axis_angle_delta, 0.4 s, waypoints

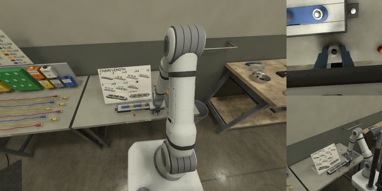R 401 9 876, 0 1 -100, 4 -100 -1, 27. Base. Camera 1 144 1580, 64 -5 -77, -8 -100 0

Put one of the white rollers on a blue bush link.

position: 0.4 0.3 3.7; rotation: 0.08 -0.92 -0.38 0.1; gripper: 1.9
base: 0.0 0.0 0.0
